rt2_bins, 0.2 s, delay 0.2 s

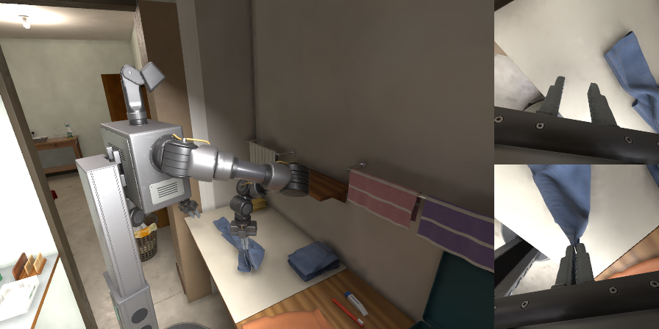R 327 -231 182, 7 3 -100, 65 -76 2, 3. L 386 312 82, 43 -4 -90, 41 -88 24, 35. Base. Camera -247 -925 874, 62 71 -33, 74 -67 -5

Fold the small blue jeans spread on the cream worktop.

0 121 115 115 128 129 132 244 128 128 128 128 128 128 173 128 128 128
